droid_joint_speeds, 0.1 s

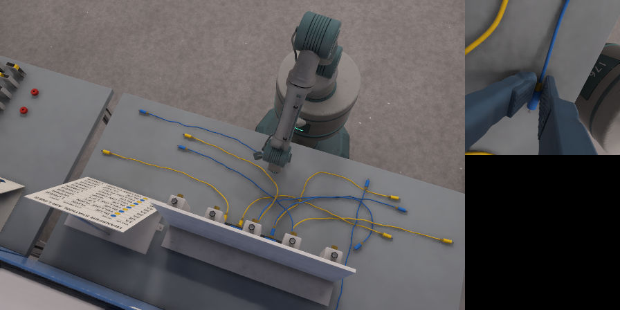R joints -12 23 122 -3 55 -95, 384 68 17, -33 -11 -94, -88 -32 34, 10. Torso joints 50. Base. Camera 898 319 1437, -27 -26 -93, -60 80 -5

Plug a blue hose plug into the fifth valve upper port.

[0.10, -0.20, -0.27, -0.02, 0.47, -0.10, 0.94, 0.000, 0.000, 0.000, 0.00]
